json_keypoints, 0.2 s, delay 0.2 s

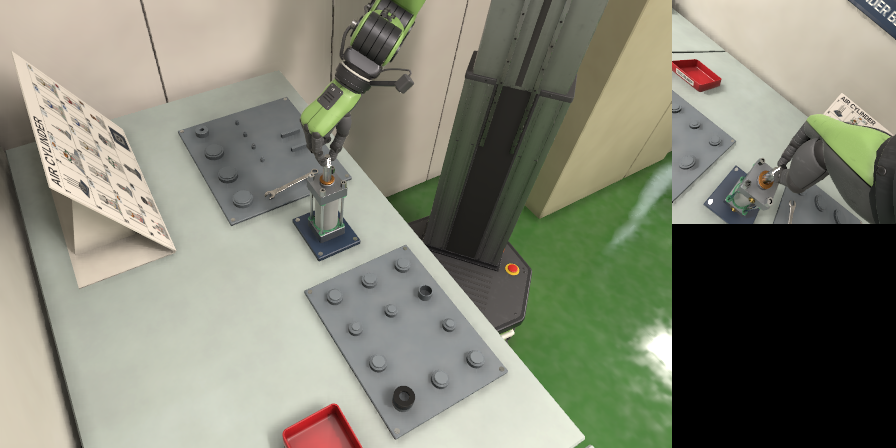R 463 -305 211, -1 0 -100, 82 -57 -1, 0, tips 15 37 124, 17 56 125, 7 45 63, -10 43 55. Base. Camera 1134 -62 881, -61 -20 -77, -35 94 3
{"arm": {"points": [463.9, -305.0, 331.0, 455.1, -298.9, 211.0, 471.5, -310.2, 210.9], "thumb": [14.8, 36.5, 123.9], "index": [16.7, 55.6, 125.4], "middle": [6.5, 44.6, 63.3], "ring": [-9.9, 43.1, 55.2]}, "base": [0.0, 0.0, 0.000]}

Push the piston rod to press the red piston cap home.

{"arm": {"points": [462.4, -303.4, 332.4, 453.5, -297.4, 212.4, 470.0, -308.7, 212.3], "thumb": [19.9, 68.4, 108.0], "index": [22.0, 24.3, 108.3], "middle": [6.5, 44.2, 63.3], "ring": [-9.9, 43.1, 55.1]}, "base": [0.1, 0.0, 0.000]}
